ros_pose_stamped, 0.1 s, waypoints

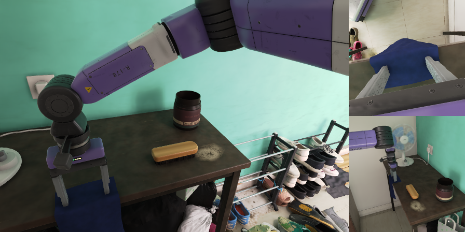R 826 -135 13, 0 0 -100, 67 74 0, 85. Camera 496 119 443, 33 -81 -48, -92 -40 4
pose: {position: {x: 0.8264, y: -0.1347, z: 0.0135}, orientation: {x: -0.360, y: -0.933, z: 0.000, w: 0.002}}
gripper: {position: 0.0845}

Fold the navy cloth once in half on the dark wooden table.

pose: {position: {x: 0.8131, y: -0.1305, z: 0.0111}, orientation: {x: -0.376, y: -0.927, z: 0.000, w: 0.002}}
gripper: {position: 0.0844}
